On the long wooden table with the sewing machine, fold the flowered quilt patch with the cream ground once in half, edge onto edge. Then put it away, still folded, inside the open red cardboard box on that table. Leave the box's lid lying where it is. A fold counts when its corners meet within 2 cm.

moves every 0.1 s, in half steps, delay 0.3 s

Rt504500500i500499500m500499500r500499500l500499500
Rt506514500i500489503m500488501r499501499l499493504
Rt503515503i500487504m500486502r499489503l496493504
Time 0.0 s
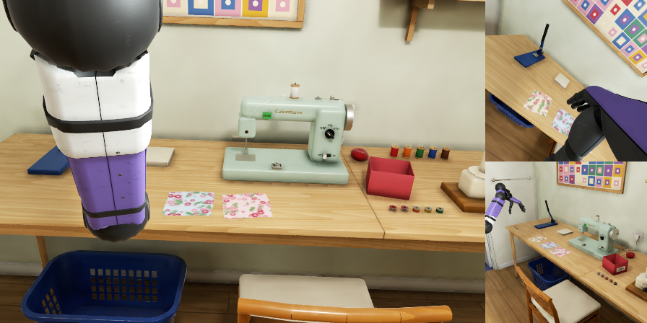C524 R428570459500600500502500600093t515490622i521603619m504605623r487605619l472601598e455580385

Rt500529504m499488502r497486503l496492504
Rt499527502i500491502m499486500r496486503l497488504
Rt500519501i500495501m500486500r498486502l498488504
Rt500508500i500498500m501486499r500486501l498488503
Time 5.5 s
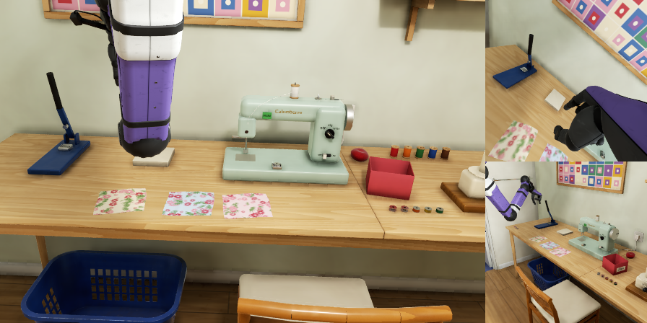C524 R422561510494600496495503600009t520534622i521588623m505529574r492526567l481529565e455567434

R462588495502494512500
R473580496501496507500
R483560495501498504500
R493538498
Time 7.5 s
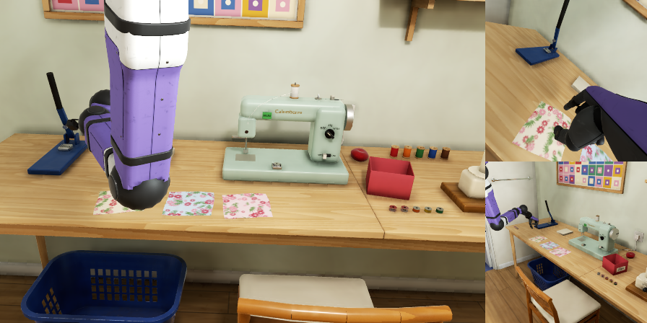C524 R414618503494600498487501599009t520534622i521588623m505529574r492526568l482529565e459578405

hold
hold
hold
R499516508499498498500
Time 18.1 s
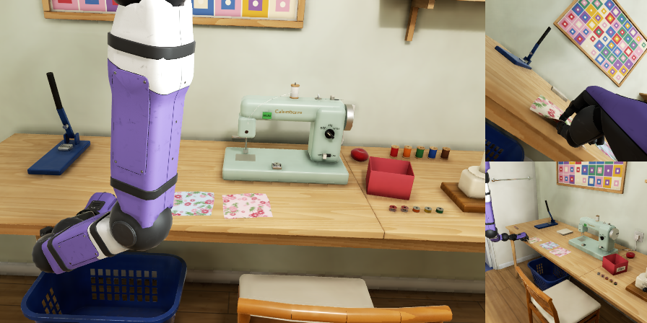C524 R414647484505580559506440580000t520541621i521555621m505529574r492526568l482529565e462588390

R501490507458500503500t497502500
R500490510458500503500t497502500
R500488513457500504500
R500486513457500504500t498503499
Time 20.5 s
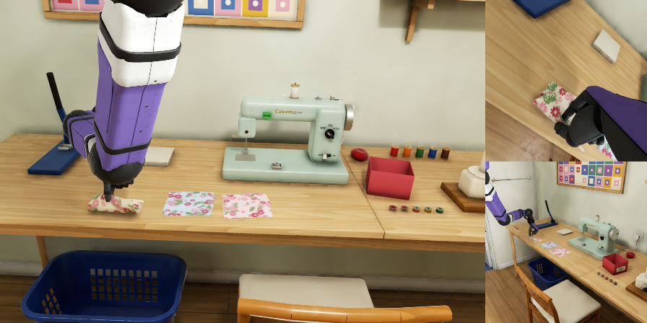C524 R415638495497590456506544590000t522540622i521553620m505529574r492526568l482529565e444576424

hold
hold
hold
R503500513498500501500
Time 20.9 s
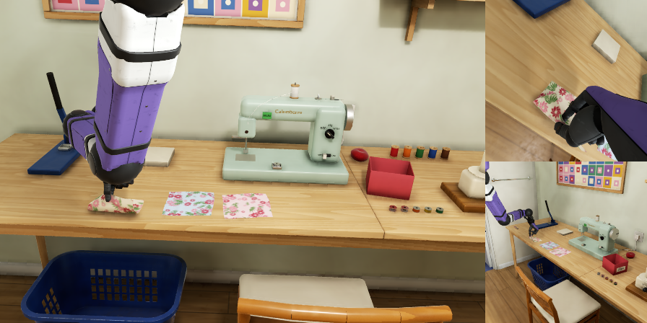C524 R415638495497590456506544590000t522540622i521553620m505529574r492526568l482529565e444576424

R503502526
R503502536496500501500
R502502537
R503504539
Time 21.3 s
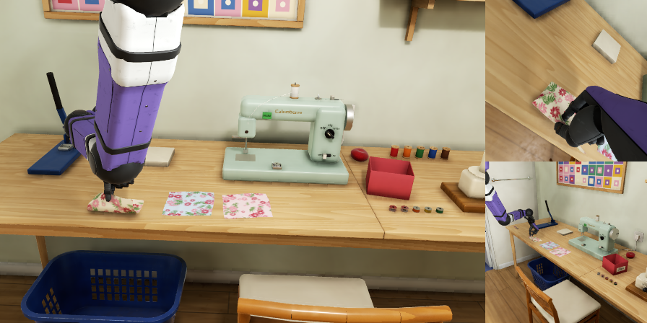C524 R415638496497590456506544589000t522540622i521553620m505529574r492526568l482529565e444576425

R503508536
R502514534503500500500
R502516532506500501500
R502518524513500500500
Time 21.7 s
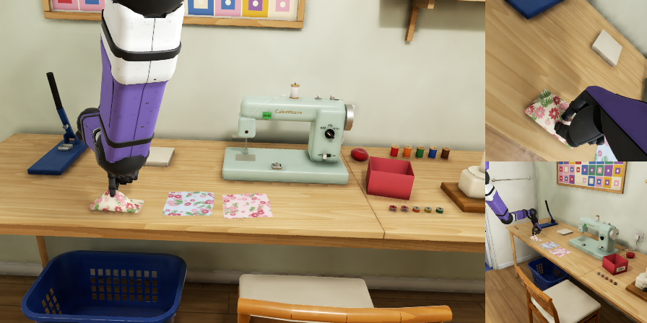C524 R415639504497589454506546588000t522540622i521553620m505529574r492526568l482529565e445574429

R501518520520500499500
R501518514523500499500
R503516510523502499500
R502510506516500500500
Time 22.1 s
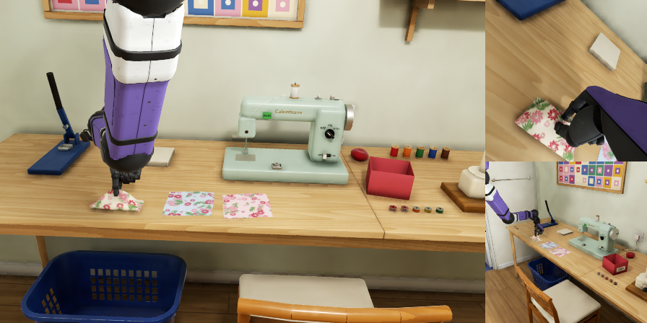C524 R416642510498591459506541591000t522540622i521553620m505529574r492526568l482529565e447574431

R498504501507500499500
hold
hold
hold
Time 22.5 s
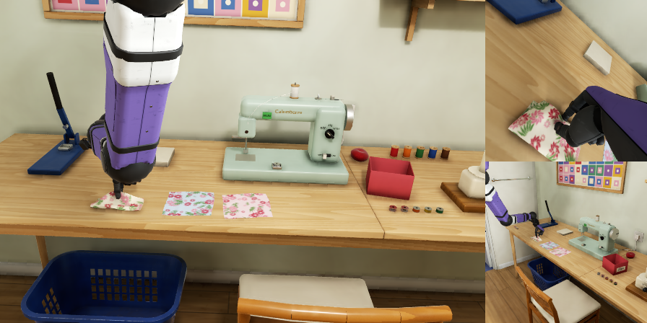C524 R416645512498595470506530595000t522540622i521553620m505529574r492526568l482529565e449577427

hold
R499498496498494501500
R497496490497490500500
R497500487500488500500
R494506489503488500500
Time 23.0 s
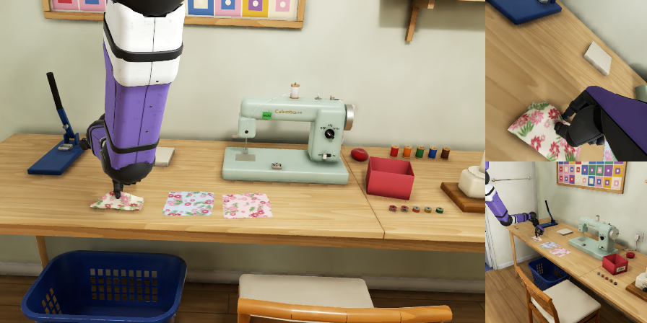C524 R416645513498596471506529595000t522540622i521553620m505529574r492526568l482529565e448577427

hold
hold
hold
hold
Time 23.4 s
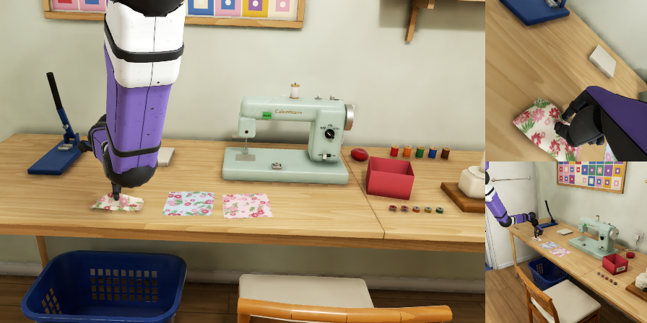C524 R415645510500596471498529596000t522540622i521553620m505529574r492526568l482529565e450578424

Rt498495500i500506501
Ri500505501
Ri500510502
Ri500512502
Rt500499500i500512502
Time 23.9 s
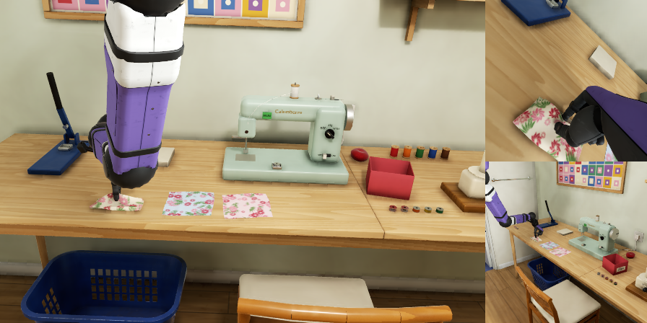C524 R415645510500596471498529596000t522539622i521554620m505529574r492526568l482529565e450578424

Ri500512501
Ri500512500
Ri500511500
Ri500512499
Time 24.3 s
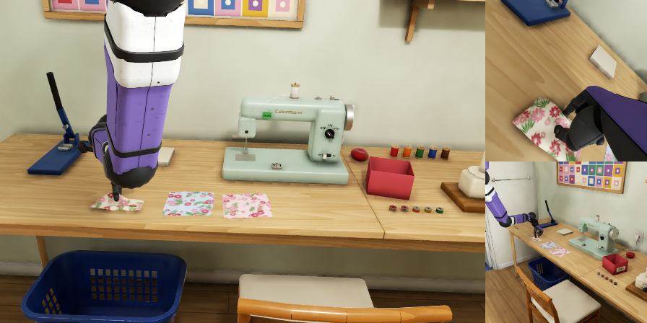C524 R415645510500596471498529596000t520535622i521567623m505529574r492526568l482529565e450578424

Ri500508500
Ri500506500
Ri501503500
Ri501506499
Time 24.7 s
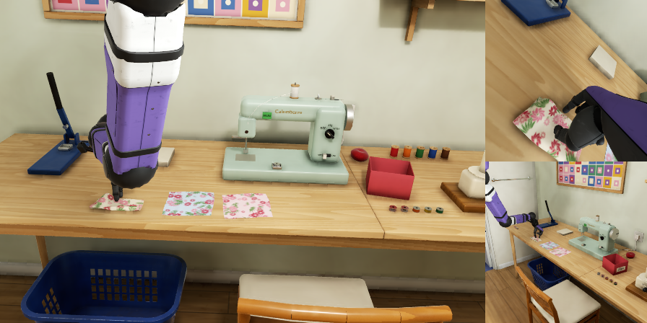C524 R415645510500596471498529596005t520534622i521581623m505529574r492526568l482529565e450578424

R501498504i501508499
R502494512i501509498
R503486516503494500500i501506499
R500476510511482501500i500497500
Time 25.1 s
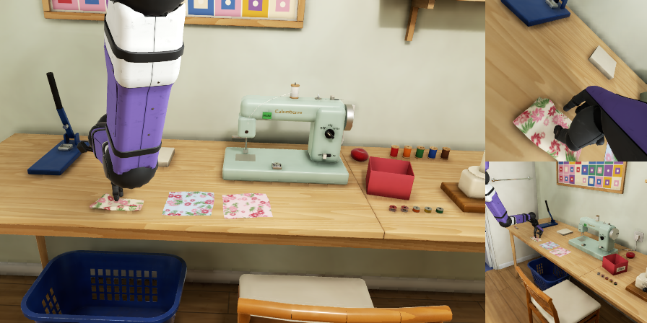C524 R415645510500596471498529596007t520534622i521585623m505529574r492526568l482529565e450578424

R500474500517470502500i499494501
R501478489518460503500i499494501
R503484487517456505500
R504492486512452506500
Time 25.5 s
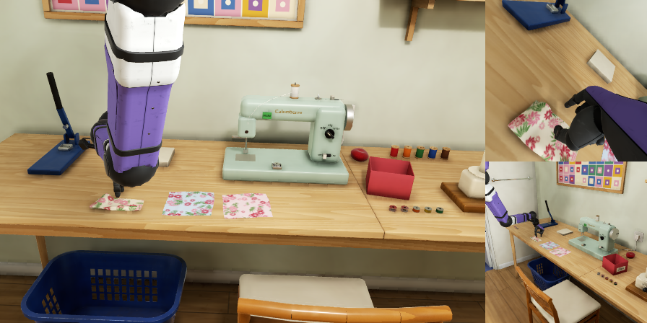C524 R415642513501597474493526596011t520534622i522592622m505529574r492526568l482529565e451578424

R503496487508450506500
R504498489505450506500
R504500486505450506500
R504502486505450506500
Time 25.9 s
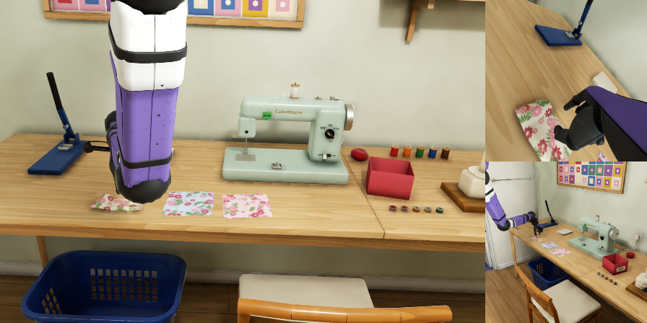C524 R416639511505599485468516593008t520534622i521587623m505529574r492526568l482529565e458583417

R506502485505450506500
R504502486505450506500
R506500488505452506500
R504500489502460506500
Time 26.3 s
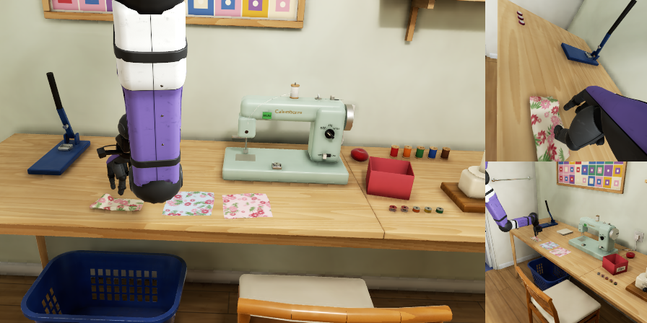C524 R417639508506600492434510575008t520534622i521587623m505529574r492526568l482529565e463583419

R503500495501472504500
hold
hold
R499500498
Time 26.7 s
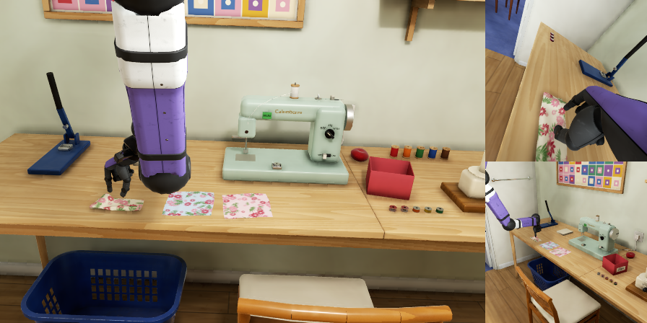C524 R417639506504600498415505553008t520534622i521587623m505529574r492526568l482529565e466580425

hold
R500502500
R501514502
R503528500
R502538499
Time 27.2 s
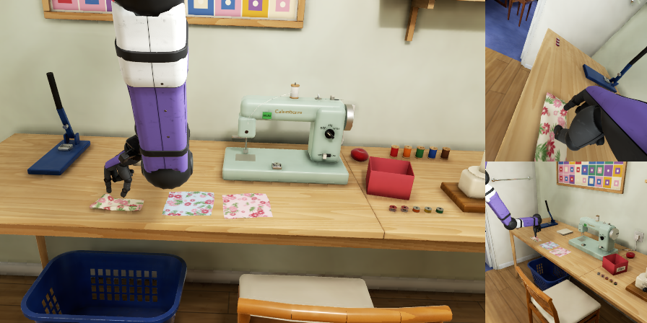C524 R418639506503600498411504545008t520534622i521587623m505529574r492526568l482529565e467580427

R502536499
R501530502
R503522500
R500512500
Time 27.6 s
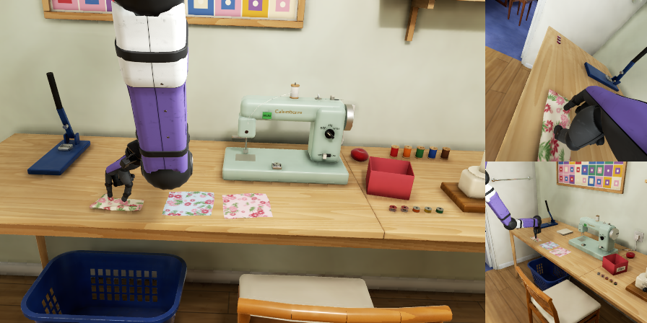C524 R418644506503600498411504545008t520534622i521587623m505529574r492526568l482529565e467580426

hold
hold
hold
R499508493500510500500
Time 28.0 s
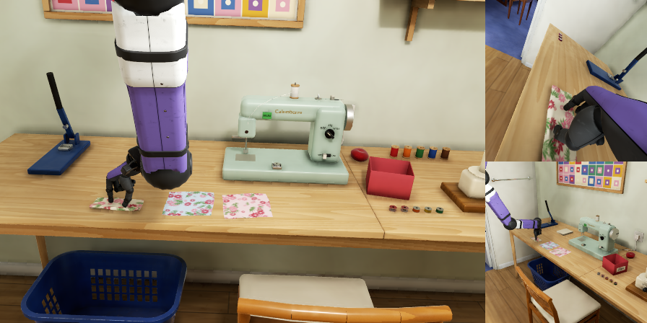C524 R418647506503600498411503545008t521534622i521586623m505529574r492526568l482529565e467580426

R500508490500520500500
R499508483500530500500
R499508483499536498500
R499508480499542498500
R499508480499542498500
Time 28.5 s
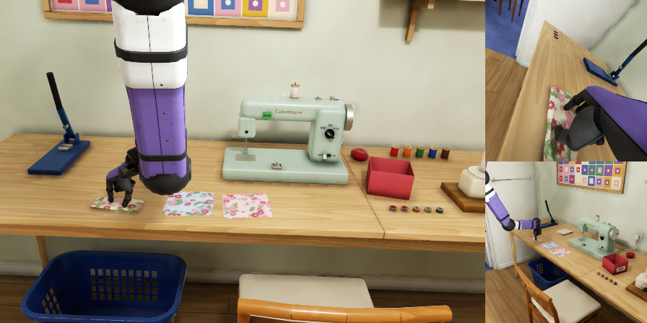C524 R418647506502600498415503552008t519535622i521587623m505529574r492526568l482529565e467581423

R499508477500542500500
R499508480499542498500
R498508478499544498500
R498506481499544498500
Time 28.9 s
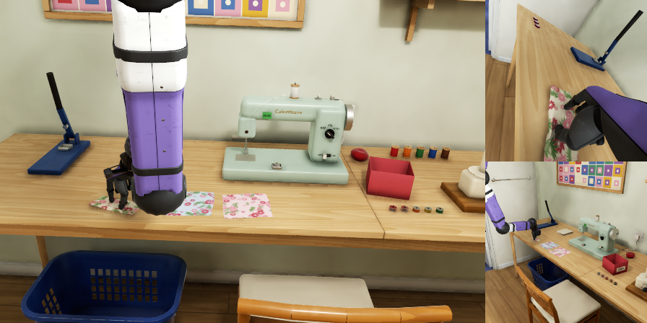C524 R417647503502600497432503574007t519536621i521588623m505529574r492526568l482529565e466585412

R499508480499542498500
R499508480499542498500
R499508480499542498500
R499508480499544498500
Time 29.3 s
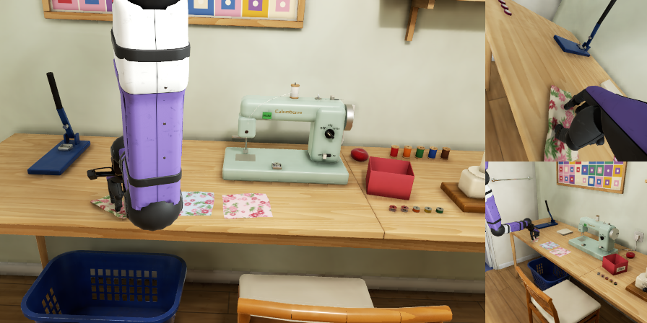C524 R417647500500600497457503590007t519536621i521589623m505529574r492526568l482529565e465587403

R498508481499544498500
R498508481497542497500
R498508481497542497500
R497508484497540497500
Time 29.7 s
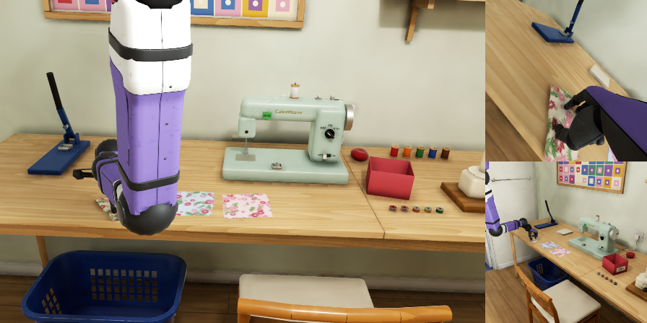C524 R416647497499600497485503599007t520537621i521589623m505529574r492526568l482529565e463587400

R497508484499536498500
R497506487499528498500
R500506490497516500500
R501506494
